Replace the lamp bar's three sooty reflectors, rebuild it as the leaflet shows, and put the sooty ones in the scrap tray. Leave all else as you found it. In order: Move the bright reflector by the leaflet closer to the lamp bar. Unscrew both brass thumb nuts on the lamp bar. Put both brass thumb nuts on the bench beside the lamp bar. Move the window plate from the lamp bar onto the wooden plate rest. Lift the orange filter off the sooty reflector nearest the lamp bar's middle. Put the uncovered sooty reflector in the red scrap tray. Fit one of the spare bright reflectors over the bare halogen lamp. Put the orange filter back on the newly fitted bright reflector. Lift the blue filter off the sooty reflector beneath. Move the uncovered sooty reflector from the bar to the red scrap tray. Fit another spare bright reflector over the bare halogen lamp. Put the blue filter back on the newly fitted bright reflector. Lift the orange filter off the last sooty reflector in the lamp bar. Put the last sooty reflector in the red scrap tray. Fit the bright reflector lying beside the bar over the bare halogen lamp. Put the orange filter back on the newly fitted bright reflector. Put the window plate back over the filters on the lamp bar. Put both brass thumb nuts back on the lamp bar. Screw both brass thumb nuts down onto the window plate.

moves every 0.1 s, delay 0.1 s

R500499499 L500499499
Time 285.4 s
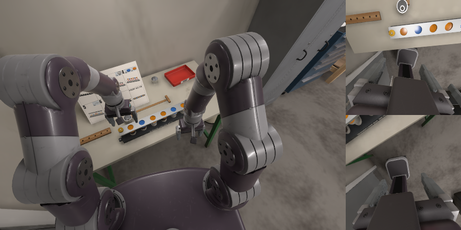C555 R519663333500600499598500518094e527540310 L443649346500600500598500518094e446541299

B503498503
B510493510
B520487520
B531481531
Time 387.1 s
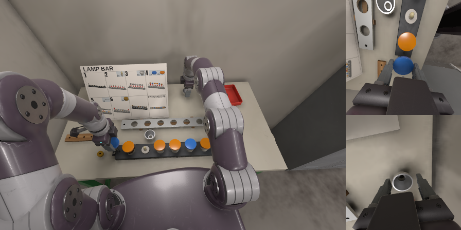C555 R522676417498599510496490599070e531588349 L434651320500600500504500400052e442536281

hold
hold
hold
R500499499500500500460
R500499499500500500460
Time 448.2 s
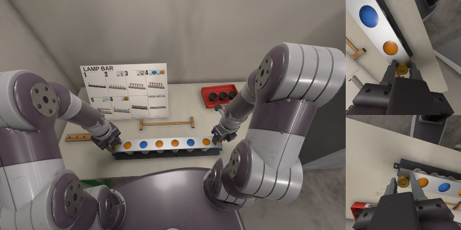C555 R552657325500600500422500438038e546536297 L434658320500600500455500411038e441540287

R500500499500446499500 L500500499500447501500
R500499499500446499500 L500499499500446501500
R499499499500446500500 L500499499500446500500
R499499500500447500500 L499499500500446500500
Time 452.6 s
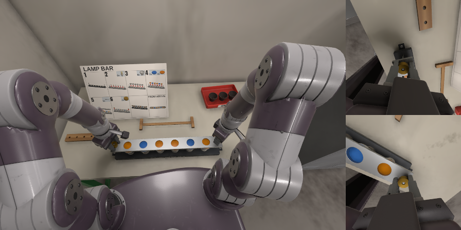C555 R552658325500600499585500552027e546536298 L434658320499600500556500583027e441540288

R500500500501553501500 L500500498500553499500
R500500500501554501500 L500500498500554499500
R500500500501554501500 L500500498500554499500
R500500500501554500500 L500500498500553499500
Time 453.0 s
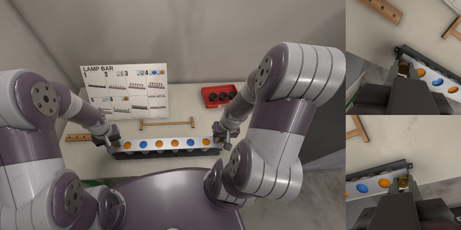C555 R552658325500600499597500477027e546536298 L434658320499600501598500519027e441540287

R500500500501554500500 L500500498499553499500
R500500500501553500500 L500500498499554499500
R500500500501553500500 L500500498499554499500
R500500500501554500500 L500500498500554500500
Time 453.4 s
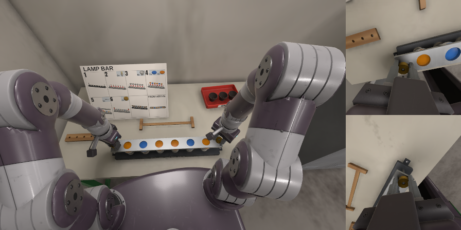C555 R552658325500600499553499415027e546536298 L434658320500600501583501444027e441540287

R500500500501554500500 L500500498500554500500
R500500500501554500500 L500500498499553500500
R500500500501554500500 L500500498499553500500
R500500500501554500500 L500500498499554500500
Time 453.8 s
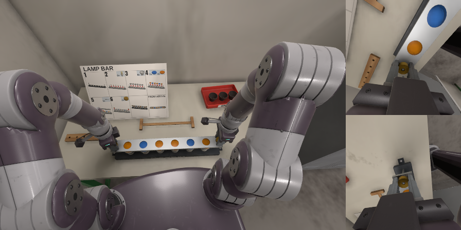C555 R552658325500600499477499403027e546536298 L434658320500600501520501402027e441540287

R500500500501553500500 L500500498499554500500
R500500499501553500500 L500500498500554500500
R500500499501554500500 L500500499500553500500
R500500499501554500500 L500500499499554500500
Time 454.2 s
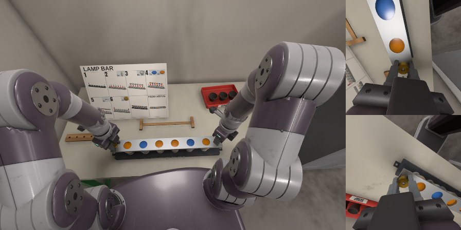C555 R552658325500600499415499448027e546536298 L434658320500600501444500417027e441540287

R500500499501542500500 L500500499499542500500
R500500499501521500500 L500500499500521500500
hold
hold
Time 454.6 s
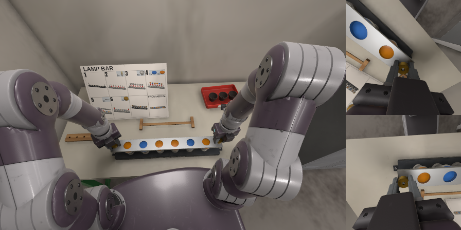C555 R552658325500600499401499483027e546536298 L434658320500600500417500444027e441540287

hold
R500500499501500500511 L500500499500500500511
hold
hold
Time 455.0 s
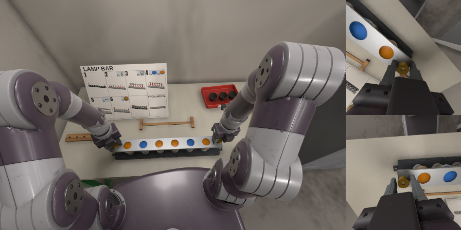C555 R552658325500600500401499483038e546536298 L434658320500600500417500444038e441540288

hold
R500499500500488499500 L500500499500488500500
R500499500500467499500 L500499499500467500500
R500499499500452500500 L500499499500452500500
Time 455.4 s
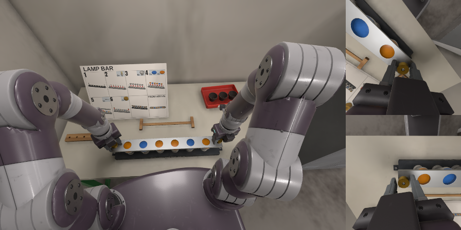C555 R552658325500600500407500463038e546536298 L434658320500600500431500428038e441540287

R500499499500447500500 L500500500500447500500
R500499499500447500500 L500500500500446500500
R500500500500446499500 L500499499500446500500
R500500500500446499500 L500499499500446500500
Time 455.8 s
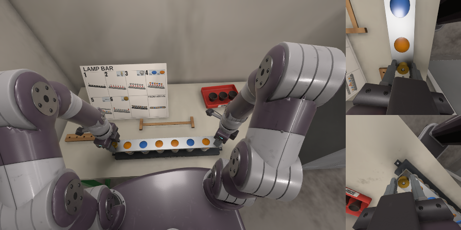C555 R552658325500600500460500408038e546536298 L434658320500600500502500400038e441540288

R499499499500446500500 L500499499500446500500
R500499499500447500500 L500499500500447500500
R500500499500447500500 L500499499500447500500
R500500499500446499500 L500499499500446500500
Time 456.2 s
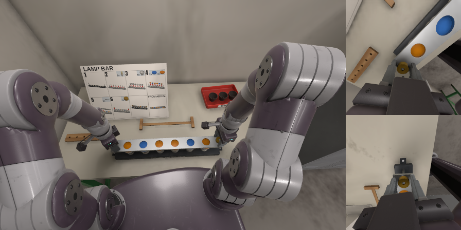C555 R552658325500600500527500404038e546536298 L434658320500600501565501424038e441540287

R500499499500446499500 L500499499499446500500
R500499499500446500500 L500499500500447500500
R500499499500446500500 L500500500500446500500
R500500500500446499500 L500500499500446500500
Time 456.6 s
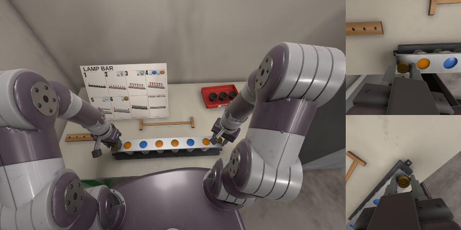C555 R552658325500600500592501460038e546536298 L434658320500600500600500502038e441540287

R500500500500446499500 L500499499500446500500
R500500499500447499500 L500499499500447500500
R500499499500447499500 L500499499500447500500
R500499499500446499500 L500499499500446500500
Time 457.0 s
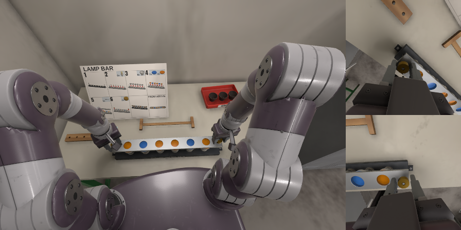C555 R552658325500600500596500527038e546536298 L434658320500600500576500565038e441540287

R500499499500446500500 L500499500500446500500
R500499499499447500500 L500499500500446500500
R500500499500447499500 L500500499500447500500
R500500500500446499500 L500500499500447500500
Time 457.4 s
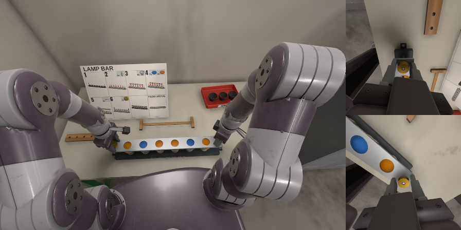C555 R552658325500600500549501587038e546536298 L434657320500600500508500600038e441540287

R500499499500446499500 L500499499500446500500
R500499499500446500500 L500499499500446501500
R500499499500446500500 L500499499500446501500
R500500500500447500500 L500499500500447500500
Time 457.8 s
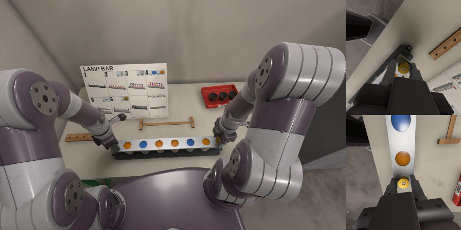C555 R552658325500600499463500593038e546536298 L434657320500600500428500569038e441540287

R500500500501447500500 L500499500500447500500
R500499499501458500500 L500499499500458500500
R500499499500479499500 L500500499500479500500
hold
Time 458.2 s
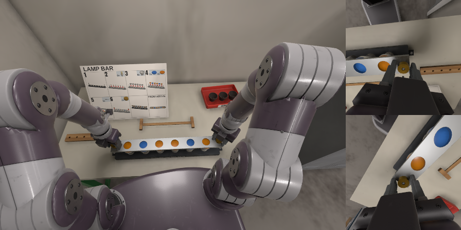C555 R552658325500600500419500558038e546536298 L434657320500600500402500519038e441540287

R500499499500500500500
R500499499 L500499499500500501500
L500499499
hold
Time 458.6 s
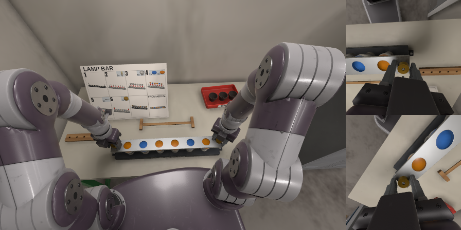C555 R552658325500600500418500558038e546536298 L434657320500600500402500518038e441540287

hold
R500500500500500500462 L500499499500500500462
hold
L500499499
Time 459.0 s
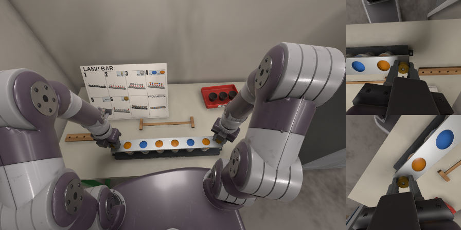C555 R552658325500600500418500558027e546536298 L434657320499600500402500518027e441539287

hold
R500499499500512500500 L500499499500512499500
R500499499500533500500 L500499499500533499500
R500499499500548501500 L500499499500548499500
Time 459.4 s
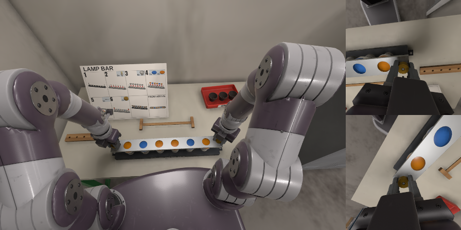C555 R552658325500600500433500574027e546536298 L434657320499600500408500539027e441539287

R500499499501553501500 L501499499500553499500
R500499500501553501500 L501500499500554499500
R500499500501553501500 L501500499500554499500
R500499500501554501500 L501500499500554499500
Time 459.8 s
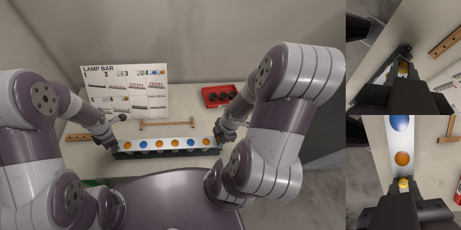C555 R552658325500600499503501600027e546536298 L434657320499600500462499593027e441540287

R500499500501554501500 L501500499500553499500
R500499500501554501500 L501500499500553499500
R500499500501554501500 L501500499499553499500
R500499500501553501500 L501500498499554499500
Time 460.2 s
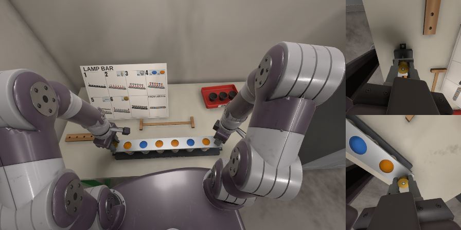C555 R552658325500600499574500568027e546536298 L434657320499600501538500592027e441540287

R500499500501553500500 L501500498499554499500
R500499500501554500500 L501500498499554499500
R500499500501554500500 L501500498499554500500
R500500500501554500500 L501500498499553500500
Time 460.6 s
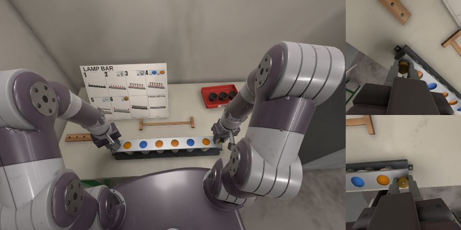C555 R552658325500600499600500496027e546536298 L434657321500600501593500538027e441540287

R500500500501554500500 L501500498499553500500
R500500500501554500500 L500500498499554500500
R500500500501554500500 L500500498499554500500
R500500500501553500500 L500500498499554500500
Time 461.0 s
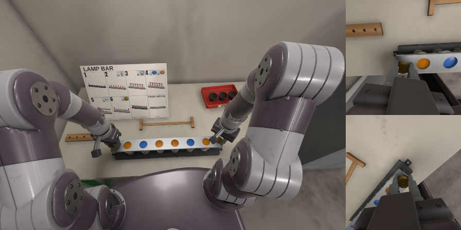C555 R552658325500600499575499433027e546536298 L434657321500600501596500471027e441540287

R500500500501553500500 L500500498499554500500
R500500500501554500500 L500500498499553500500
R500500500501554500500 L500500498500553500500
R500500500501554500500 L500500498500554500500
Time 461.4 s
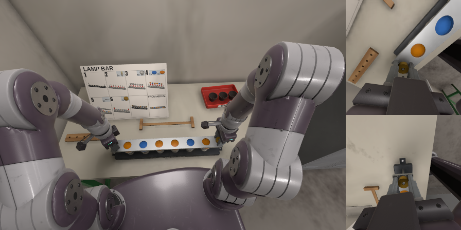C555 R552658325500600499496499400027e546537298 L434657320500600501539500408027e441540287

R500500500501554500500 L500500498500554500500
R500500500501553500500 L500500498500554500500
R500500500501553500500 L499500499500554500500
R500500500501554500500 L500500499500554500500
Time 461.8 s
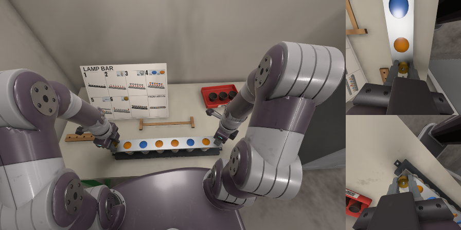C555 R552658325500600499427499432027e546537299 L434657320500600500462500408027e441540287

R500500500501554500500 L500500499500554500500
R500500499501542500500 L500500499500542500500
R500500499501521500500 L500500499500521500500
hold
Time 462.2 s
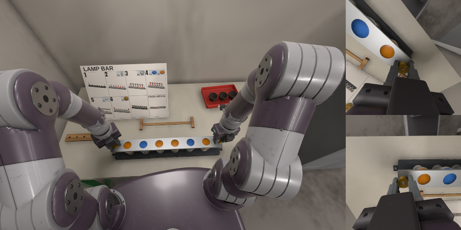C555 R552658325500600499401500483027e546536298 L434658320500600500417500444027e441540287

hold
R500500499501500500511 L500500499500500500511
hold
hold
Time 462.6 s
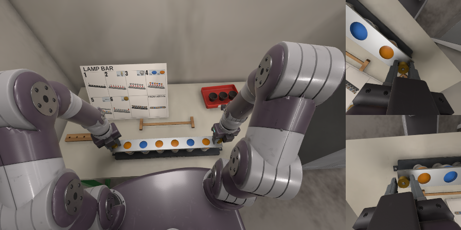C555 R552658325500600500401500484038e546537298 L434658320500600500417500444038e441540287

R500499500
R500499500500496500500 L500499500500496500500
R500499500500478499500 L500499500500478500500
R500499499500458499500 L500499499500458500500
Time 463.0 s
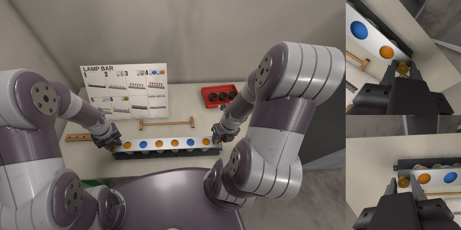C555 R552658325500600500404500471038e546536298 L434658320500600500425500434038e441540288

R500499499500448500500 L499499499500448500500
R500499499500447500500 L499499499500446500500
R500500499500447500500 L500500500500446500500
R499500499500446500500 L500500500500447501500
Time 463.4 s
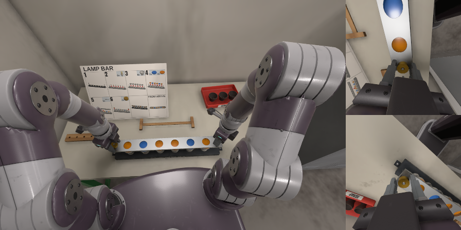C555 R552658325500600500443500418038e546536298 L434657320500600500483500402038e441540287

R500499500500446499500 L500500499500447501500
R500499500500446499500 L500499499500446500500
R500500499500446500500 L500499499500446500500
R500500499500447500500 L500499499500447500500
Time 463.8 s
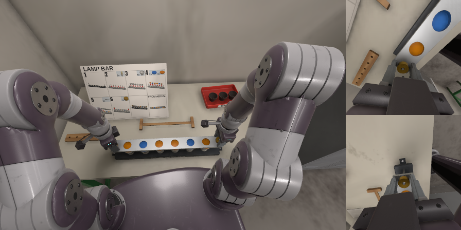C555 R552658325500600500528500404038e546537298 L434658320500600500565501424038e441540287

R500499499500447500500 L500500499500447500500
R500499499500446499500 L500500499500446500500
R500499499500446499500 L500499499500446500500
R500500499500446499500 L500499500500446500500
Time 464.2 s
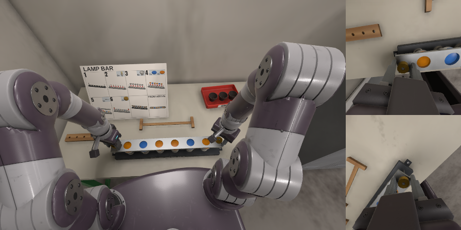C555 R552658325500600500587500451038e546536298 L434658320500600500600501492038e441540287

R500500499500447500500 L500499500500446500500
R500500499499447500500 L500500499500446500500
R500499499500446499500 L500500499500447500500
R500499499500446499500 L500500499500447500500
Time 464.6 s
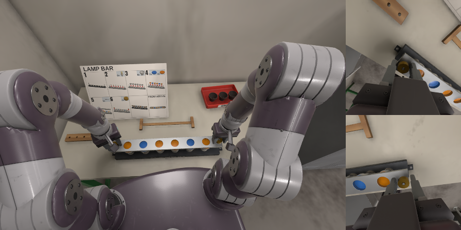C555 R552658325500600500598500518038e546537298 L434658320500600500582500557038e441540287

R500499499500446499500 L500499499500446500500
R500499500500446500500 L500499499500446500500
R500499500500447500500 L500499500500446500500
R500500499500447499500 L500500500500447500500
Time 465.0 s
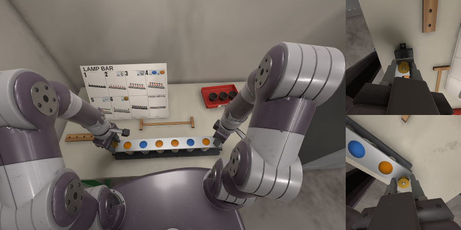C555 R552658325500600500557500582038e546537298 L434658320500600500518500598038e441540288

R500500499500446499500 L500500499500447500500
R500499499500446500500 L500499499500446500500
R500499499500446500500 L500499499500446501500
R500499499500447500500 L500499499500447501500
